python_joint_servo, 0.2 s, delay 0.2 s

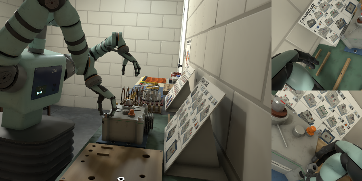R joints 150 35 -121 131 96 -65 150, 397 -31 978, -1 0 -100, 99 -13 -1, 27, tips 13 19 105, 18 58 105, 3 59 106. L joints -32 93 71 129 125 -90 54, 365 361 1093, 1 0 -100, -98 19 -1, 66, tips 13 0 105, 20 -79 106, 5 -78 105. Torso joints 202. Camera 741 -872 1241, -26 95 -18, 96 28 6
right.servo_j([2.616, 0.614, -2.103, 2.288, 1.680, -1.131, 2.612])
right.gripper.move(0.027)
right.move_thumb(0.013, 0.019, 0.105)
right.move_index(0.018, 0.058, 0.105)
right.move_middle(0.003, 0.059, 0.106)
left.servo_j([-0.554, 1.630, 1.241, 2.253, 2.182, -1.567, 0.936])
left.gripper.move(0.066)
left.move_thumb(0.013, 0.000, 0.105)
left.move_index(0.020, -0.079, 0.106)
left.move_middle(0.005, -0.078, 0.105)
torso.move(0.202)

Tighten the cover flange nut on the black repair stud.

right.servo_j([2.409, 0.961, -2.070, 2.354, 1.227, -0.686, 1.659])
right.gripper.move(0.028)
right.move_thumb(0.012, 0.019, 0.105)
right.move_index(0.018, 0.059, 0.105)
right.move_middle(0.004, 0.060, 0.105)
left.servo_j([-0.554, 1.626, 1.242, 2.252, 2.183, -1.570, 0.932])
left.move_middle(0.006, -0.079, 0.105)
